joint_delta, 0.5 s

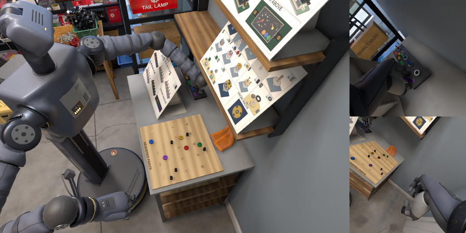R joints 36 77 -19 123 92 -73 -1, 440 -300 352, 0 0 -100, 76 64 0, 11, tips 17 28 107, 17 66 108, 6 43 74, -10 40 66, -21 39 60. L joints 71 54 -100 69 61 -89 140, 512 518 82, 2 1 -100, 43 -90 0, 4, tips 15 -36 123, 24 -54 125, 6 -56 125, -10 -42 56, -22 -41 51. Torso joints 789. Base. Camera 662 -400 1082, -19 55 -81, 95 31 -1

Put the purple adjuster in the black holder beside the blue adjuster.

R500500500500500499500501t500500500i500500500m500500499r500500500l500500499 L462440525301544520456496t501491497i498506498m500505498r500501501l501501501 B500500500
